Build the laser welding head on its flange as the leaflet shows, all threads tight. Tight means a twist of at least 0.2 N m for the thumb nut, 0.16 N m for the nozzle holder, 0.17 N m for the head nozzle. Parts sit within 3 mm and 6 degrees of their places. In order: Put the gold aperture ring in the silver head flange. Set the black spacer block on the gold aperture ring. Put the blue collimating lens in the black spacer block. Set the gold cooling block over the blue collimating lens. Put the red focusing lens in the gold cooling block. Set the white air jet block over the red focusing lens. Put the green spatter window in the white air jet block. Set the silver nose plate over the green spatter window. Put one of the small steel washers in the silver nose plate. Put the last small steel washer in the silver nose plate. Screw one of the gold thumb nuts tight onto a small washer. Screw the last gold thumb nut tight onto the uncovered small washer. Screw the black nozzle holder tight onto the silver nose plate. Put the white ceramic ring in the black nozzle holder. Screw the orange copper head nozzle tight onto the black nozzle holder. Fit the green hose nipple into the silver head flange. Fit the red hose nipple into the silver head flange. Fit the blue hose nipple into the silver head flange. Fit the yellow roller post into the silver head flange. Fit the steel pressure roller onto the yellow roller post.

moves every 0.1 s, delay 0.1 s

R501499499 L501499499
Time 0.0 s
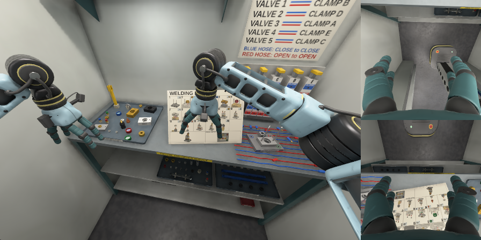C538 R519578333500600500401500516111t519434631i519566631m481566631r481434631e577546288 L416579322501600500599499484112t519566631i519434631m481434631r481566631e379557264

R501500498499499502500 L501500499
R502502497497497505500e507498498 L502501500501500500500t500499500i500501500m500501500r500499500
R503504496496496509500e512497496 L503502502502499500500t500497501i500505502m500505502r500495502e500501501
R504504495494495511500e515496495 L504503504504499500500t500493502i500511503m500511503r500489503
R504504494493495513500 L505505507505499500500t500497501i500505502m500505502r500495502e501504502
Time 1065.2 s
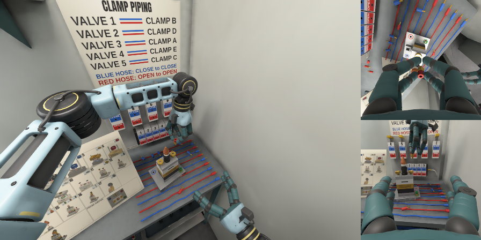C538 R529617301449493586586500551111t519434631i519566631m481566631r481434631e593605187 L498598343491599489581501441001t519510629i519493628m481488630r481513630e439546309

L495522522
L496523521
L496524520
L496525517
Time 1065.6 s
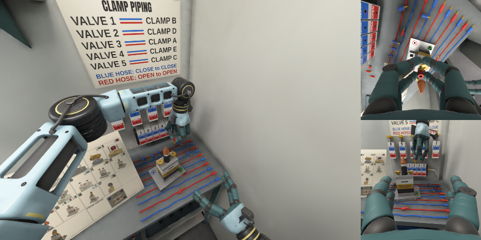C538 R529617301449493586586500551111t519434631i519566631m481566631r481434631e593605187 L497605349491599489581500441001t519510629i519493628m481488630r481513630e442550310

L496526513
L495527509
L494528506
L493530503
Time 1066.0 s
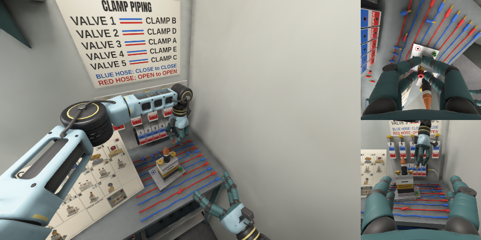C538 R529617301449493586586500551111t519434631i519566631m481566631r481434631e593605187 L496613354491599489581501441001t519510629i519493628m481488630r481513630e443554310

L493531500
L493532498
L493531498
L493531498
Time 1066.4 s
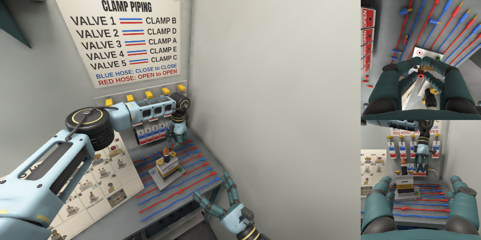C538 R529617301449493586586500551111t519434631i519566631m481566631r481434631e593605187 L494623354491599489581501441001t519510629i519493628m481488630r481513630e443559310

L493530498
L494529498
L496526498
L497522498
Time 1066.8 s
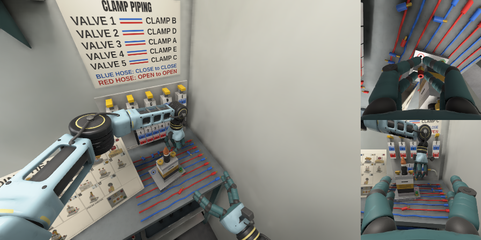C538 R529617301449493586586500551111t519434631i519566631m481566631r481434631e593605187 L492633354491599489581501441001t519510629i519493628m481488630r481513630e442563310

L498518499
L498513499
L498510500
hold
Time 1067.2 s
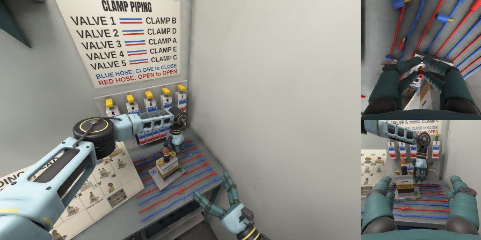C538 R529617301449493586586500551111t519434631i519566631m481566631r481434631e593605187 L492638354491599489581501441001t519510629i519493628m481488630r481513630e443565309

hold
hold
hold
hold
hold
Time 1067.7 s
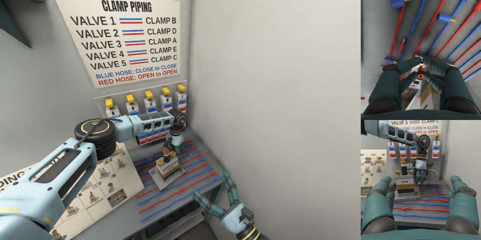C538 R529617301449493586586500551111t519434631i519566631m481566631r481434631e593605187 L491640354491599489581501441001t519510629i519493628m481488630r481513630e443566309

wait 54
L499500499
L499501499
L500503499
L500504499
L501506498
L501507498
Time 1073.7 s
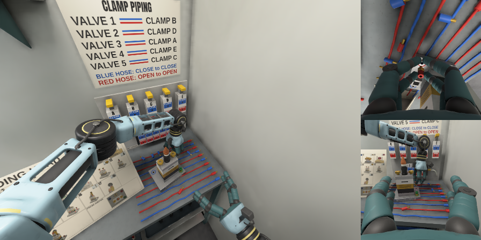C538 R529617301449493586586500551111t519434631i519566631m481566631r481434631e593605187 L492641354491599489581501441001t519510629i519493628m481488630r481513630e443566309

L501507498
L500506498
L500504498
L500503498
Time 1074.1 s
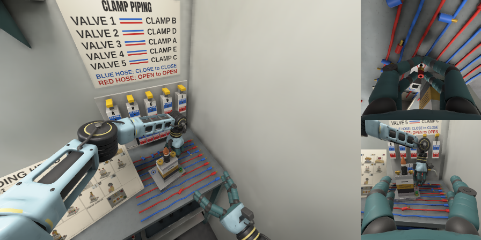C538 R529617301449493586586500551111t519434631i519566631m481566631r481434631e593605187 L492643354491599489581501441001t519510629i519493628m481488630r481513630e444568309

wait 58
L499500499
hold
L498500499
hold
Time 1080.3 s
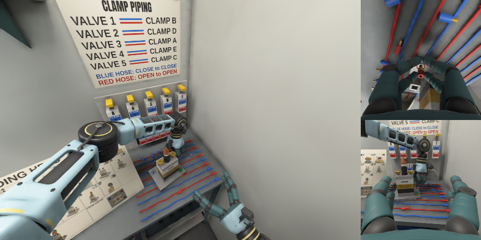C538 R529617301449493586586500551111t519434631i519566631m481566631r481434631e593605187 L492644354491599489581501441001t519510629i519493628m481488630r481513630e444568309

L499500499
L499501499
L499502499
L499502499
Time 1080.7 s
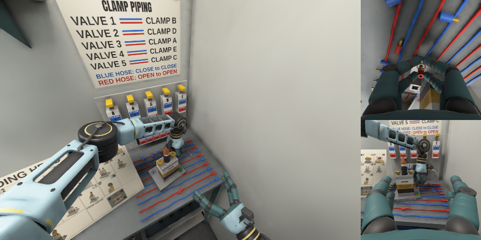C538 R529617301449493586586500551111t519434631i519566631m481566631r481434631e593605187 L492644354491599489581501441001t519510629i519493628m481488630r481513630e444568309

L499502499
L500502499
L500503499
hold
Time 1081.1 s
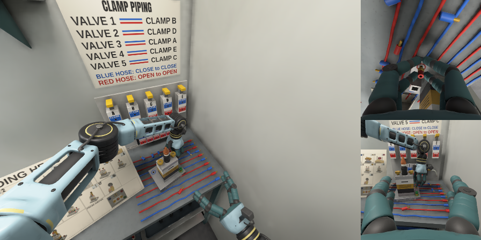C538 R529617301449493586586500551111t519434631i519566631m481566631r481434631e593605187 L492645354491599489581501441001t519510629i519493628m481488630r481513630e444569309

L499502499
hold
L499501499
L499501499
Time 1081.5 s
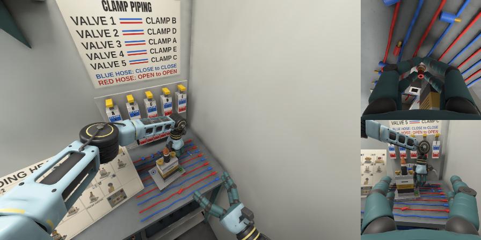C538 R529617301449493586586500551111t519434631i519566631m481566631r481434631e593605187 L492646354491599489581501441001t519510629i519493628m481488630r481513630e444569309

L499502499
L499502500
L499502500
hold
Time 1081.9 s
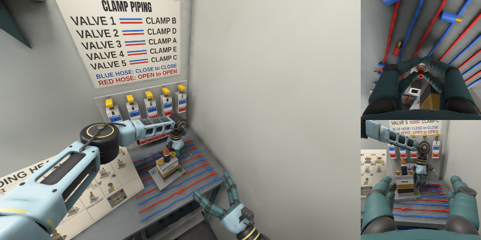C538 R529617301449493586586500551111t519434631i519566631m481566631r481434631e593605187 L492647354491599489581501441001t519510629i519493628m481488630r481513630e445569309

L500501499
L500502499
hold
hold
hold
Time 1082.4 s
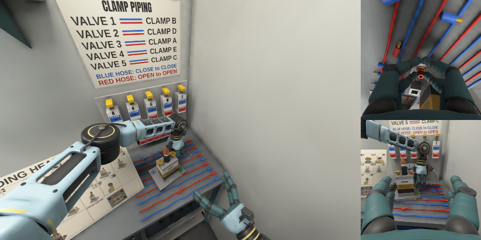C538 R529617301449493586586500551111t519434631i519566631m481566631r481434631e593605188 L492647354491599489581501441001t519510629i519493628m481488630r481513630e445570309

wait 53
L499500499
hold
L499499499
L500498499
hold
L499498499
hold
L499498498
hold
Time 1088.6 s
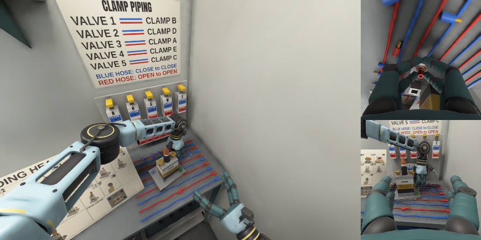C538 R529617301449493586586500551111t519434631i519566631m481566631r481434631e593605187 L492646354491599489581501441001t519510629i519493628m481488630r481513630e445569309

Lm500507497
L499498499
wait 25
L499499499t500501501i500499501m500505498r500494498
L499500499t500504501i500494502m500500499r500499499
Lt500507502i500490503m500495501r500504501
